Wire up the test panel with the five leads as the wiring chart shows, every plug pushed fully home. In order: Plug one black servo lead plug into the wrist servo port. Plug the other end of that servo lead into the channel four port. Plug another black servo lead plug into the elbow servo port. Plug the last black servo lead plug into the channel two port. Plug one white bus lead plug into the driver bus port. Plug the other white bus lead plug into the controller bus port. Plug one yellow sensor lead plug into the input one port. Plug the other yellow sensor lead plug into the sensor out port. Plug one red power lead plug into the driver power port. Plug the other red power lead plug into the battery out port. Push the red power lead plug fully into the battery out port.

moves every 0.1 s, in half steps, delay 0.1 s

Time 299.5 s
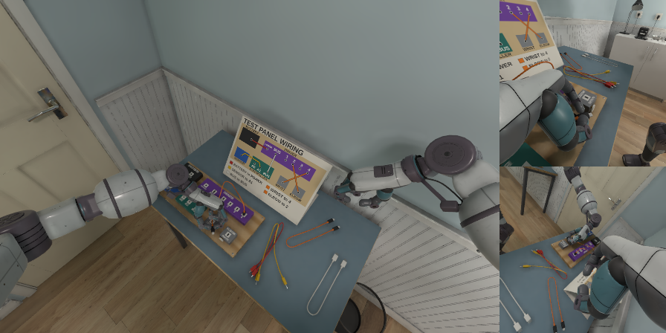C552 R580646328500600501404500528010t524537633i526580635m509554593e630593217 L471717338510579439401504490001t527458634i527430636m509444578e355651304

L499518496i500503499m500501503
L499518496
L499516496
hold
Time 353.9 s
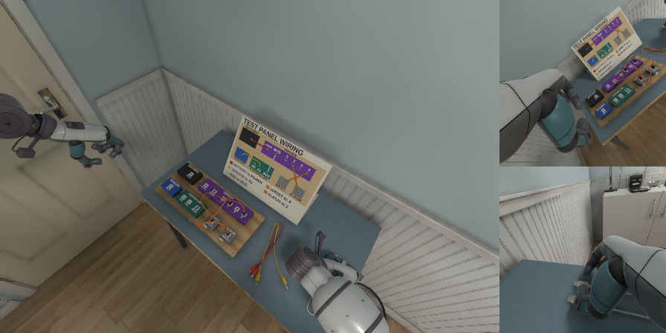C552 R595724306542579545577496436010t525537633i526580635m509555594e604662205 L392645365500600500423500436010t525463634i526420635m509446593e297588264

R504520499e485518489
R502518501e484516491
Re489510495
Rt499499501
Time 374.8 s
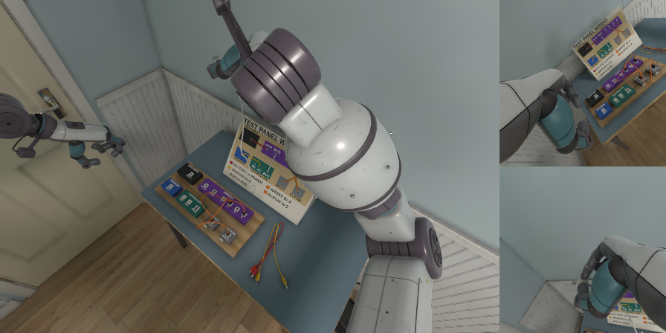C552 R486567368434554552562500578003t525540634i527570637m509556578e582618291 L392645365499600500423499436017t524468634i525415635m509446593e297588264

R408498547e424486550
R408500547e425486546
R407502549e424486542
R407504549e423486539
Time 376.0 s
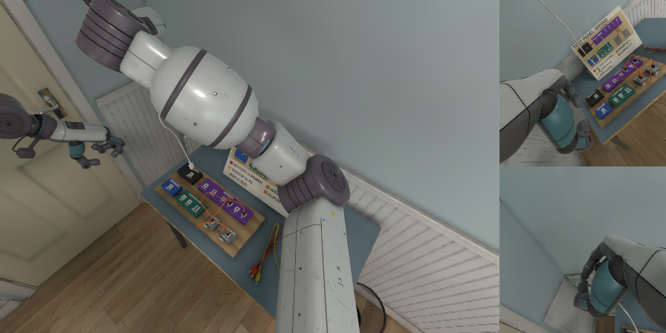C552 R428570399434554552562500578003t526540634i528570637m509556578e536603315 L392645365499600500423499436017t524468634i525415635m509446593e297588264

R488500505t503519490i503483489 L519546458516496515500
Rt502515492i502486491m500500499 L545554455521494521500
R504502501t502511495i501490494 L578544472522494524500
Rt502510495i502491494 L597522497524494524500
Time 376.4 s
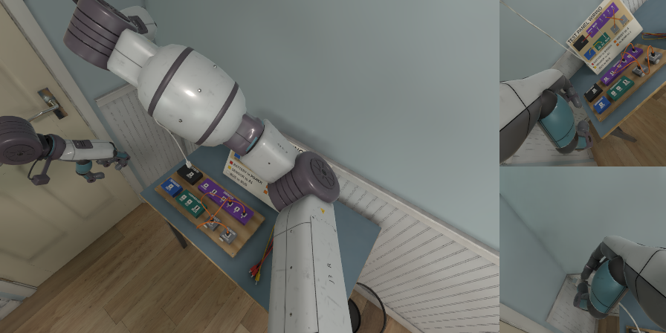C552 R423570400434554553562500578003t526540634i527570637m509556578e532603315 L395655357489599510425498434017t524468634i525415635m509446593e296589262

L604510517523494526500
Rm500500501 L602506529523494526500e572530625
L598506536523496526500
L594510542523496526500
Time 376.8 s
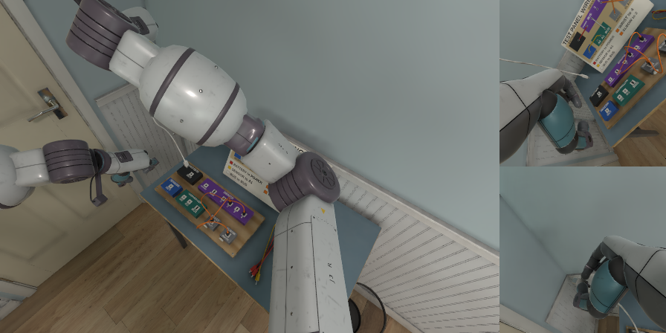C552 R424570401434554553563500578003t526540634i527570636m509556578e532603315 L416658360470592525429496430018t524468634i525415635m509446593e308595284

L590518547523494528500
L587524552523494528500e619534610
L580532560523494528500e619530595
L568536565521494527500e616530580
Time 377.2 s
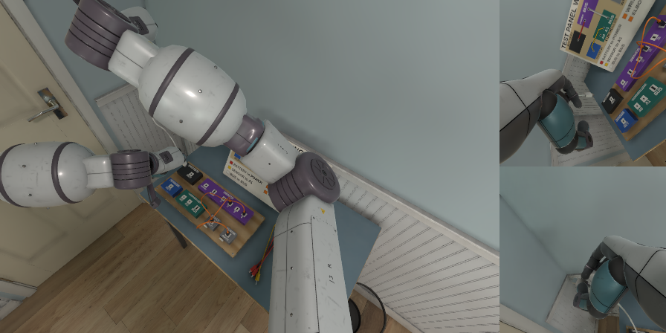C552 R424570401434554553563500578003t526540634i527570636m509556578e532603316 L434661370452579537432494426018t524468634i525415635m509446593e331603309

L549536563519494527500e597524559
L530532558516496522500
L509520545510498514500
L492512531506500508500
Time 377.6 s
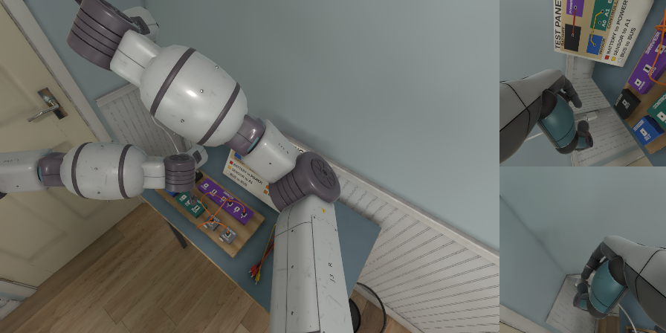C552 R424570401434554553563500578003t526540634i527570636m509556578e532603315 L445668384437563545437492423018t524468634i525415635m509446593e352608322

L488504517
hold
hold
hold
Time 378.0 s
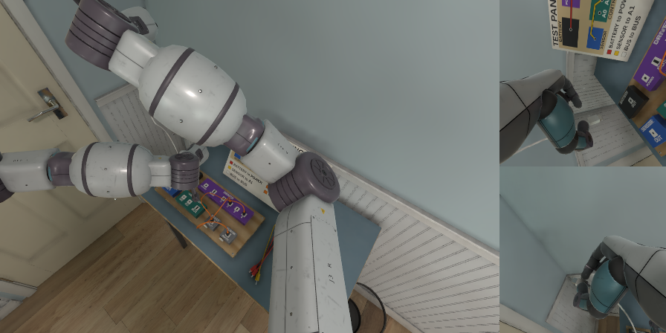C552 R424570401434554553563500578003t526540634i527570636m509556578e532603315 L444669389435560546438492422018t524468634i525415635m509446593e353609323

hold
hold
R501500498
hold
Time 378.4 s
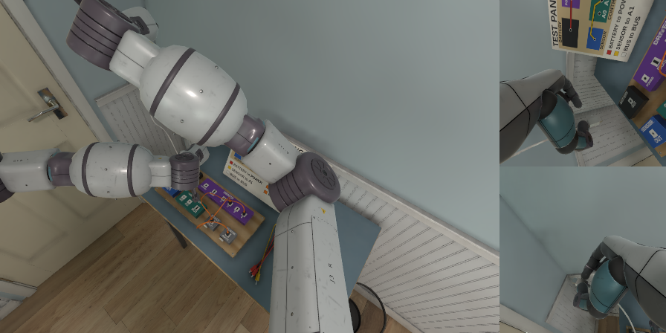C552 R424570401434554553563500578003t526540634i527570636m509556578e532603315 L444669389435560546437492422018t524468634i525415635m509446593e353609323

R501498498
hold
hold
hold
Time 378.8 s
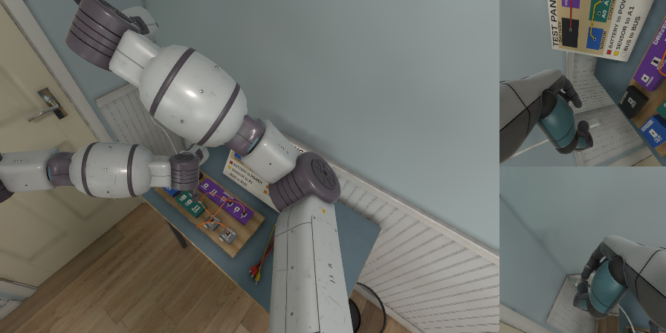C552 R424570401434554553563500578003t526540634i527570636m509556578e532603315 L444669389435560546437492422018t524468634i525415635m509446593e353609323

hold
hold
hold
hold
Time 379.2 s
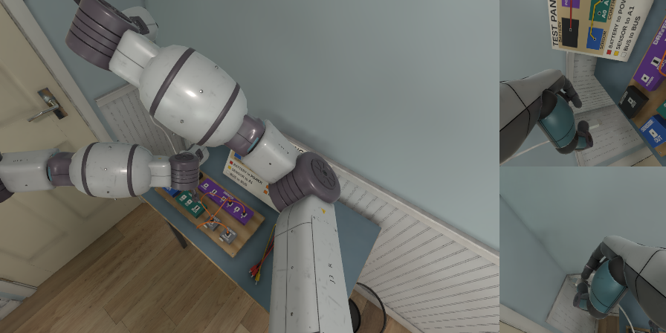C552 R424570401434554553563500578003t526540634i527570636m509556578e532603315 L444669389435560546438492422018t524468634i525415635m509446593e353609323

hold
hold
hold
hold
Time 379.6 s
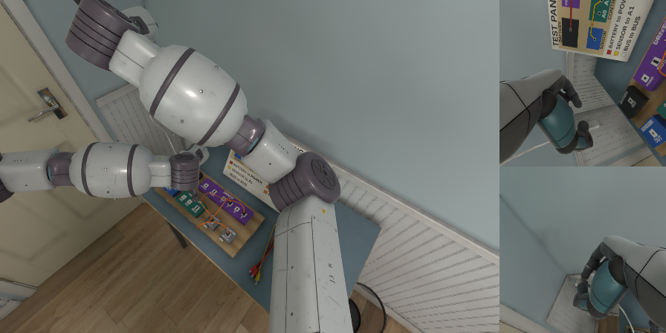C552 R424570401434554553563500578003t526540634i527570636m509556578e532603315 L444669389435560546438492422018t524468634i525415635m509446593e353609323

hold
hold
hold
hold
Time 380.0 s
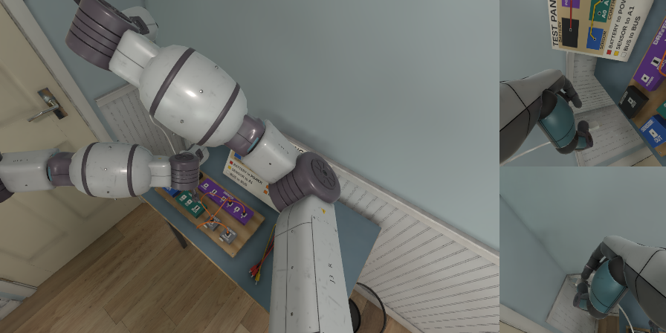C552 R424570401434554553563500578003t526540634i527570636m509556578e532603315 L444669389435560546437492422018t524468634i525415635m509446593e353609323

hold
hold
hold
Rt501510495i502491495
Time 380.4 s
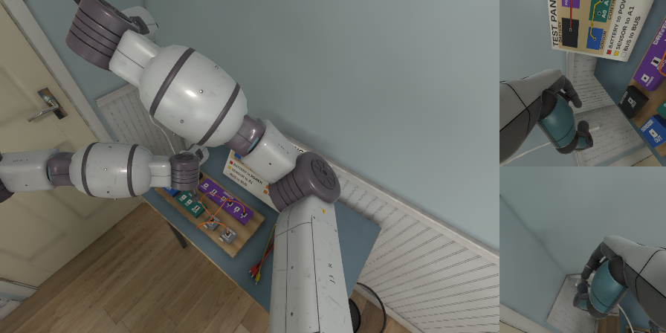C552 R424570401434554553563500578003t526540634i527570636m509556578e532603315 L444669389435560546437492422018t524468634i525415635m509446593e353609323

hold
hold
hold
hold
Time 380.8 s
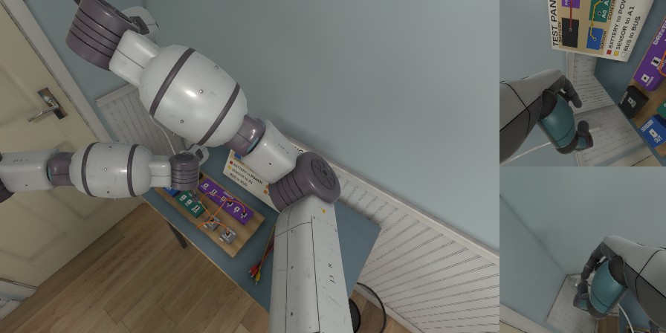C552 R424570401434554553563500578003t526540634i528570636m509556578e532603315 L444669389435560546437492422018t524468634i525415635m509446593e353609323

hold
hold
L493502502500494500500t500501500i500499500
L484504505500488500500
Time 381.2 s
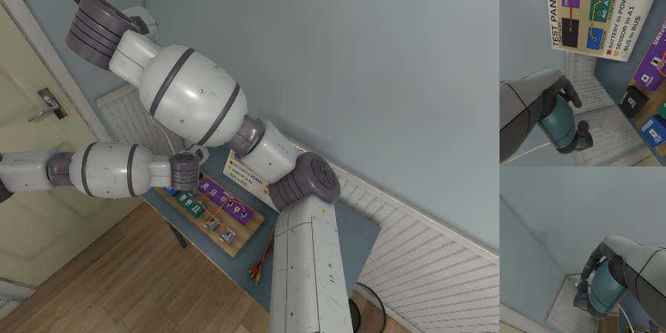C552 R424570401434554553563500578003t526540634i528570636m509556578e532603315 L444669389435560546437492422018t524468634i525415635m509446593e353609323

L479506506500484500500
L479508508500482500500t500501500
L478506510500482500500
L478504510500484500500e503498503
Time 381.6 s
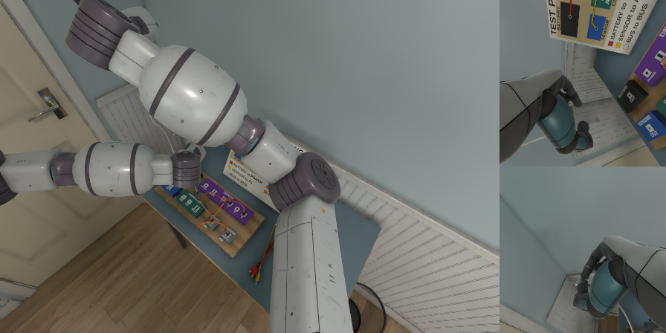C552 R424570401434554553563500578003t526540634i528570636m509556578e532603315 L440670389430560538447492416019t524469634i525414635m509446593e354610323

L478502510500488500500
L480500511500494500500
L486500506
hold
